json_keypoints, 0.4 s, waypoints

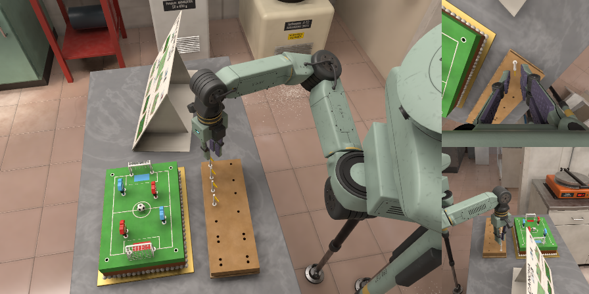R 609 -100 119, 0 0 -100, -62 -78 0, 20. Base. Camera 461 481 907, 12 -60 -79, -98 -20 0
{"arm": {"points": [609.2, -99.4, 239.0, 621.6, -84.0, 119.0, 596.7, -115.3, 119.1]}, "base": [0.0, 0.0, 0.000]}

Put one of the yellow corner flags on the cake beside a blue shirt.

{"arm": {"points": [609.6, -99.3, 212.8, 622.1, -84.1, 92.7, 596.9, -115.2, 92.8]}}
